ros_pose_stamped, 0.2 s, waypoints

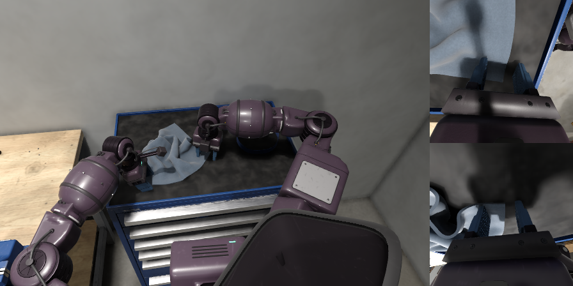R 576 -441 14, 1 2 -100, -93 -37 -2, 50. L 661 -218 19, -24 -23 -94, -66 75 -1, 50. Camera 155 132 805, 39 -57 -72, -81 -58 3
right_pose: {position: {x: 0.5763, y: -0.4411, z: 0.0144}, orientation: {x: -0.829, y: 0.559, z: 0.001, w: 0.011}}
right_gripper: {position: 0.0496}
left_pose: {position: {x: 0.6607, y: -0.2176, z: 0.0194}, orientation: {x: 0.344, y: -0.924, z: 0.065, w: 0.156}}
left_gripper: {position: 0.0503}

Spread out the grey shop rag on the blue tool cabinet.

right_pose: {position: {x: 0.5805, y: -0.4411, z: 0.0114}, orientation: {x: -0.829, y: 0.559, z: 0.005, w: 0.009}}
right_gripper: {position: 0.0246}
left_pose: {position: {x: 0.6642, y: -0.2206, z: 0.0165}, orientation: {x: 0.345, y: -0.923, z: 0.059, w: 0.158}}
left_gripper: {position: 0.0253}
